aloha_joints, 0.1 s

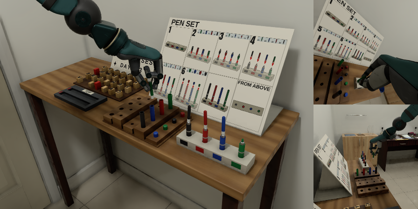R joints 15 19 119 -1 1, 592 -124 966, 11 -2 -99, 96 -26 11, 0, tips 16 37 124, 16 56 125, 7 45 65. Torso joints 605. Camera 322 -692 1257, 39 78 -48, 88 -48 -7
[0.258, 0.327, 2.079, -0.020, 0.012, 0.00, 0.016, 0.037, 0.124, 0.016, 0.056, 0.125, 0.007, 0.045, 0.065, 0.605]

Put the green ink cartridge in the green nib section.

[0.330, 0.411, 1.953, 0.010, 0.011, 0.00, 0.015, 0.044, 0.122, 0.017, 0.049, 0.123, 0.007, 0.045, 0.064, 0.605]
